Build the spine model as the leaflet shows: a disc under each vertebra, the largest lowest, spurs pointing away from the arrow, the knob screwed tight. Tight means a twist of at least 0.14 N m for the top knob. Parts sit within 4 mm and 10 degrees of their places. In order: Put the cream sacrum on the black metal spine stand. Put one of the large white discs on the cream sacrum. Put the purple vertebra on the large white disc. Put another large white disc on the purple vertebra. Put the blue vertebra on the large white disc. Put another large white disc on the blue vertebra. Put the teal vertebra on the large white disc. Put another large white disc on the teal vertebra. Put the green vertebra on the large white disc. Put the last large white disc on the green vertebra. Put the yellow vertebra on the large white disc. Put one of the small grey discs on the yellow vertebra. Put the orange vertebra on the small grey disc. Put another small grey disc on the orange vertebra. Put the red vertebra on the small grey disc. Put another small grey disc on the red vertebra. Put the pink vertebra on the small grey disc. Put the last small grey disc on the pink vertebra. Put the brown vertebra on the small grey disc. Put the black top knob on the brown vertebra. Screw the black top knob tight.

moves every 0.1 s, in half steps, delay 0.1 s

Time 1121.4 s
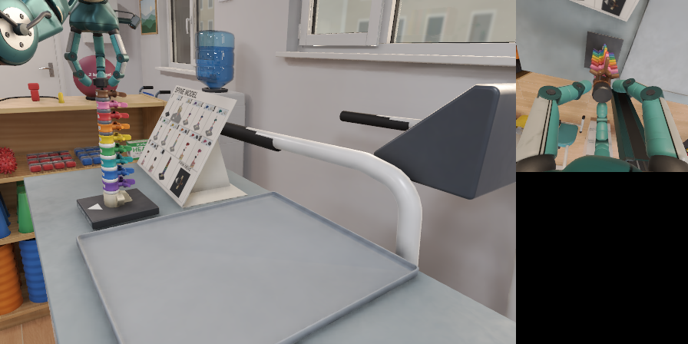C518 R420511443500600500536500407038t500473652i524514653m476514653e415491373

R500500500500462500500
R500500500500462500500
R502498499501464502500
R502498499501464502500
R500500500500464500500
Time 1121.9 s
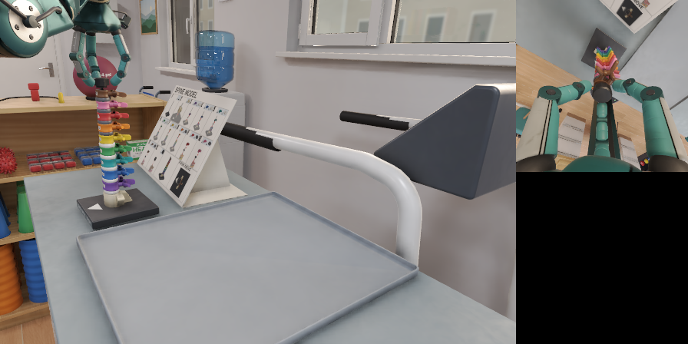C518 R420510443500600500565500424038t500473652i524514653m476514653e418488375

R500500500498464501500
R500500500498464501500
R500500500500462500500
R500500500500462500500
R500500500500468500500
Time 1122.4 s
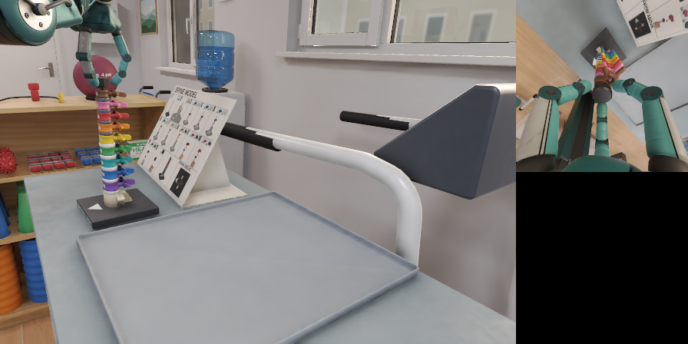C518 R420510443500600500587500450038t500473652i524514653m476514653e420484377

R499500498500476500500
R499498498500484500500
hold
R500500500
hold
